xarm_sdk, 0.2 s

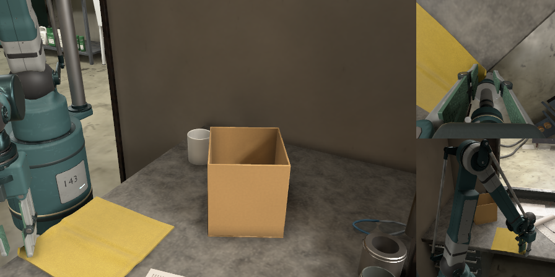R 405 -386 33, 0 0 -100, -72 -70 0, 41. Camera 1116 -763 622, -45 78 -44, 87 50 0
arm.set_servo_cartesian([404.8, -385.6, 32.6, -179.9, -0.3, -45.8])
arm.set_gripper_position(215)

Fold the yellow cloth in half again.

arm.set_servo_cartesian([404.8, -385.2, 29.8, -180.0, 0.0, -45.8])
